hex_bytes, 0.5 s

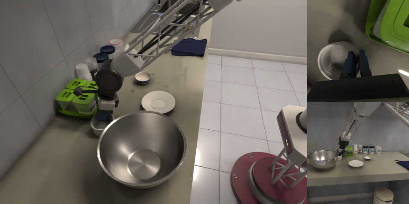R -218 553 528, -35 93 -10, -29 0 96, 11. Camera 592, -2 68 74, 100 2 0

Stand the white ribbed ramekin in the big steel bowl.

85C7FF71D800800800FFF
